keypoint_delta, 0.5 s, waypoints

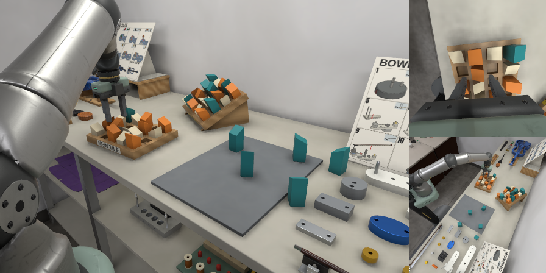R -311 317 906, 0 100 -1, 61 0 79, 50. Base. Camera 406, -2 41 91, 100 4 0

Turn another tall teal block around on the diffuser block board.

R582470447484500508515500492 B500500500
